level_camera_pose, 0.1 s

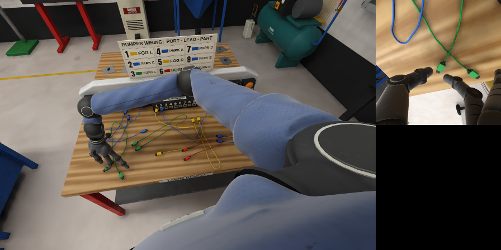R -449 837 379, -16 97 -18, 94 10 -32, 76, tips 0 -24 177, 15 126 155, -15 23 178. Base. Head -30 53. Camera 1752, 0 80 60, 100 0 0
R388709345484597482594510468076t500500500i500500500m500500500 B500500500 E500500

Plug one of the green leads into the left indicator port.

R388710344485597481595509470076
